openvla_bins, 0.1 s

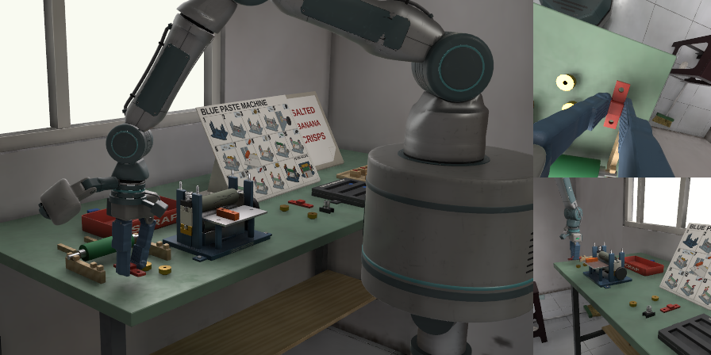R -275 176 1305, -7 98 18, -63 9 -77, 19. Camera 533, 2 -97 -24

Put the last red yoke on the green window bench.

127 133 129 128 128 128 36
